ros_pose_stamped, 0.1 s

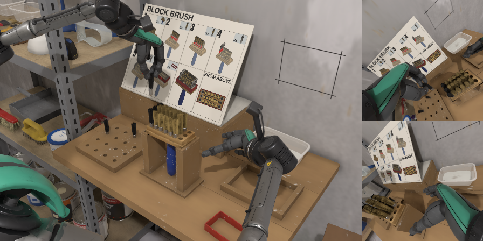R 615 -165 147, -19 86 -47, 98 13 -17, 96, tips 15 -12 123, 21 106 124, 4 106 125, -12 107 122, -28 104 102. L 596 40 296, -2 3 -100, -100 6 2, 5, tips 16 -38 124, 24 -60 125, 6 -56 125, -10 -43 56, -22 -42 51. Base. Camera -27 -575 692, 66 54 -53, 63 -78 -1
right_pose: {position: {x: 0.6148, y: -0.1655, z: 0.1466}, orientation: {x: -0.599, y: -0.614, z: -0.281, w: 0.431}}
right_gripper: {position: 0.0960}
right_thumb: {thumb_x: 0.0150, thumb_y: -0.0120, thumb_z: 0.1231}
right_index: {index_x: 0.0211, index_y: 0.1057, index_z: 0.1242}
right_middle: {middle_x: 0.0040, middle_y: 0.1062, middle_z: 0.1253}
right_ring: {ring_x: -0.0125, ring_y: 0.1067, ring_z: 0.1216}
right_little: {little_x: -0.0281, little_y: 0.1044, little_z: 0.1022}
left_pose: {position: {x: 0.5960, y: 0.0402, z: 0.2960}, orientation: {x: -0.686, y: 0.727, z: 0.019, w: 0.004}}
left_gripper: {position: 0.0050}
left_thumb: {thumb_x: 0.0158, thumb_y: -0.0379, thumb_z: 0.1241}
left_index: {index_x: 0.0236, index_y: -0.0597, index_z: 0.1250}
left_middle: {middle_x: 0.0061, middle_y: -0.0561, middle_z: 0.1249}
left_ring: {ring_x: -0.0100, ring_y: -0.0427, ring_z: 0.0560}
left_little: {little_x: -0.0219, little_y: -0.0416, little_z: 0.0509}
base: {forward: 0.0000, left: 0.0000, turn_left: 0.000}

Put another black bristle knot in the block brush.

right_pose: {position: {x: 0.6147, y: -0.1655, z: 0.1464}, orientation: {x: -0.599, y: -0.614, z: -0.281, w: 0.432}}
right_thumb: {thumb_x: 0.0149, thumb_y: -0.0119, thumb_z: 0.1231}
right_index: {index_x: 0.0211, index_y: 0.1056, index_z: 0.1243}
right_middle: {middle_x: 0.0039, middle_y: 0.1062, middle_z: 0.1253}
right_ring: {ring_x: -0.0126, ring_y: 0.1067, ring_z: 0.1216}
right_little: {little_x: -0.0282, little_y: 0.1043, little_z: 0.1022}
left_pose: {position: {x: 0.6015, y: -0.0076, z: 0.3045}, orientation: {x: -0.680, y: 0.733, z: 0.019, w: 0.009}}
left_gripper: {position: 0.0000}
left_thumb: {thumb_x: 0.0159, thumb_y: -0.0472, thumb_z: 0.1210}
left_index: {index_x: 0.0226, index_y: -0.0545, index_z: 0.1233}
left_middle: {middle_x: 0.0056, middle_y: -0.0518, middle_z: 0.1224}
left_ring: {ring_x: -0.0103, ring_y: -0.0421, ring_z: 0.0563}
left_little: {little_x: -0.0213, little_y: -0.0412, little_z: 0.0512}
base: {forward: -0.0001, left: 0.0000, turn_left: 0.000}
